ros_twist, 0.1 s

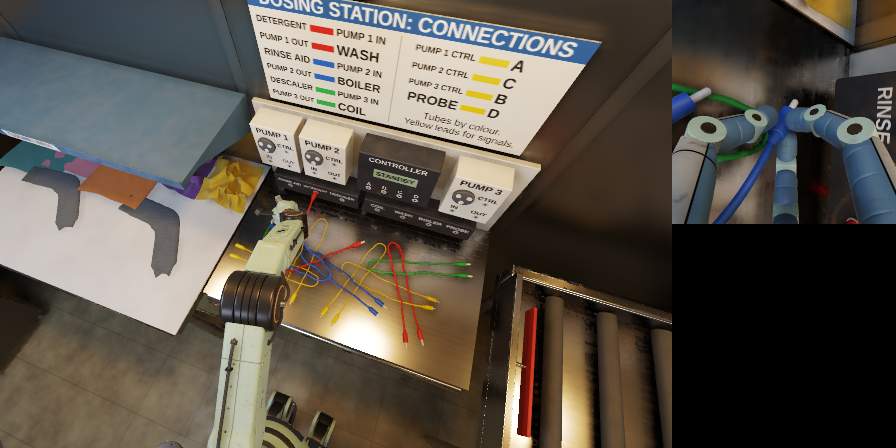R 671 288 947, 49 56 -67, 87 -32 37, 10, tips 0 -14 147, 9 5 145, -12 9 146. Base. Camera 199 -141 1909, 44 20 -88, 38 -93 -2

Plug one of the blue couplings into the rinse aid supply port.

twist: {linear: {x: 0.000, y: 0.000, z: 0.000}, angular: {x: 0.00, y: 0.00, z: 0.00}}
gripper: {position: 0.000}
thumb: {thumb_x: 0.000, thumb_y: 0.000, thumb_z: 0.000}
index: {index_x: 0.000, index_y: 0.000, index_z: 0.000}
middle: {middle_x: 0.000, middle_y: 0.000, middle_z: 0.000}
cmd_vel: {linear: {x: 0.000, y: 0.000}, angular: {z: 0.00}}
